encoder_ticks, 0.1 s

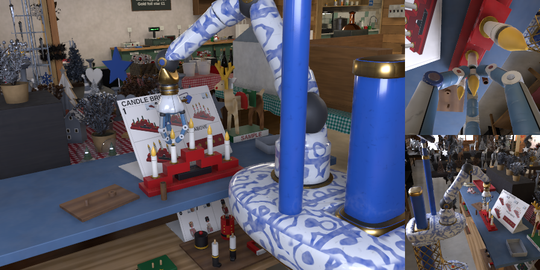R joints 4 29 34 103 -19 54 -133, 473 171 164, -2 0 -100, -99 15 2, 13, tips 0 -13 147, 13 8 146, -13 8 146. Torso joints 592. Base. Camera -634 700 547, 83 -48 -29, -51 -86 -3
2099,2382,2440,3225,1828,2668,535,13,0,-13,147,13,8,146,-13,8,146,592,0,0,2048

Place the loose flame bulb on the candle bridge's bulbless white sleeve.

2097,2388,2437,3230,1822,2656,539,0,0,-2,141,-2,-1,138,2,-1,138,592,0,0,2048
